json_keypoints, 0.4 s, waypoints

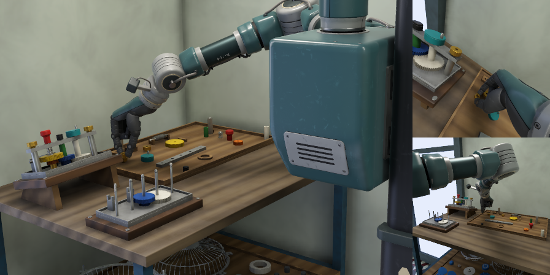R 688 -114 50, 1 15 -99, 100 9 3, 2, tips 15 34 125, 16 58 126, 6 44 68, -10 42 60, -22 40 54. Camera -471 956 518, 62 -74 -27, -77 -64 -3
{"arm": {"points": [686.0, -132.0, 169.1, 676.9, -114.9, 50.2, 698.6, -113.0, 50.8], "thumb": [15.2, 34.1, 124.6], "index": [16.0, 57.8, 125.5], "middle": [6.4, 44.1, 67.7], "ring": [-9.6, 42.0, 59.6], "little": [-21.7, 40.3, 54.2]}}

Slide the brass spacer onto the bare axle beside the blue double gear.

{"arm": {"points": [675.3, -132.0, 199.5, 667.0, -114.8, 80.6, 686.9, -113.1, 81.2], "thumb": [15.9, 39.1, 123.4], "index": [15.9, 53.1, 124.7], "middle": [6.3, 44.1, 67.0], "little": [-21.5, 40.3, 54.2]}}
